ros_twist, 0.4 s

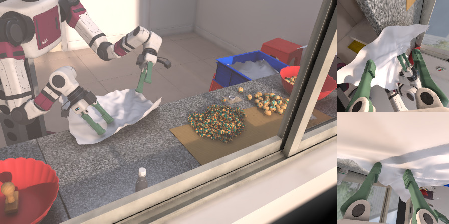R 476 -307 770, 70 -2 -72, 3 100 0, 55. L 547 -78 823, 9 -83 -55, 45 -46 77, 90. Camera 845 -1125 1433, -15 82 -56, 97 23 8

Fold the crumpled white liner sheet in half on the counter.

right_twist: {linear: {x: 0.002, y: 0.001, z: 0.000}, angular: {x: 0.00, y: 0.00, z: 0.00}}
right_gripper: {position: 0.055}
left_twist: {linear: {x: 0.000, y: 0.000, z: -0.014}, angular: {x: 0.00, y: 0.00, z: 0.00}}
left_gripper: {position: 0.090}
